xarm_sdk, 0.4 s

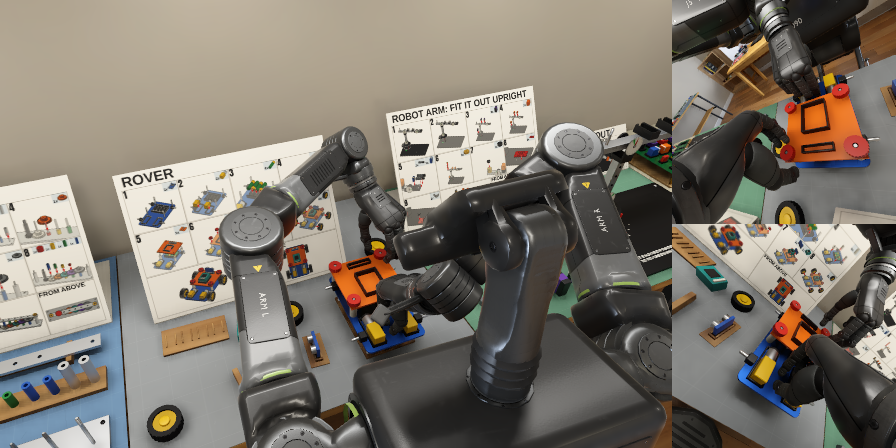R 330 -11 65, 1 1 -100, 99 15 1, 1, tips 15 35 124, 16 57 126, 6 44 74, -9 40 67, -21 39 60. L 485 -49 100, -6 -3 -100, 88 48 -6, 38, tips 15 -18 125, 21 -71 125, 4 -72 125, -10 -40 66, -21 -39 60. Base. Camera -156 249 758, 73 -23 -64, -30 -95 0
right.set_servo_cartesian([330.3, -11.1, 64.7, 179.2, -0.4, 98.8])
right.set_gripper_position(8)
right.move_thumb(15.5, 34.6, 124.1)
right.move_index(15.8, 57.4, 125.6)
right.move_middle(5.9, 43.6, 74.4)
right.move_ring(-9.4, 40.2, 66.5)
right.move_little(-21.3, 39.5, 59.7)
left.set_servo_cartesian([484.6, -48.5, 99.8, -176.3, -0.1, 118.6])
left.set_gripper_position(338)
left.move_thumb(15.3, -18.3, 124.7)
left.move_index(21.0, -71.1, 125.0)
left.move_middle(4.0, -71.8, 124.8)
left.move_ring(-10.3, -39.8, 66.1)
left.move_little(-21.3, -38.7, 60.1)
base.move(0.0, 0.0, 0.0)

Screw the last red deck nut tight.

right.set_servo_cartesian([328.9, -12.6, 56.8, 180.1, 0.0, 98.8])
right.set_gripper_position(37)
right.move_thumb(14.6, 34.2, 125.1)
right.move_index(13.8, 64.5, 127.5)
right.move_middle(5.8, 43.6, 74.2)
right.move_ring(-9.5, 40.2, 66.5)
right.move_little(-21.1, 39.4, 59.7)
left.set_servo_cartesian([481.7, -47.6, 101.5, -177.2, -0.3, 118.7])
left.set_gripper_position(336)
left.move_thumb(15.2, -18.5, 124.7)
left.move_index(20.9, -71.2, 125.0)
left.move_middle(4.0, -71.7, 124.8)
left.move_ring(-10.4, -39.9, 66.1)
left.move_little(-20.9, -38.6, 60.1)
base.move(-0.1, 0.0, 0.0)
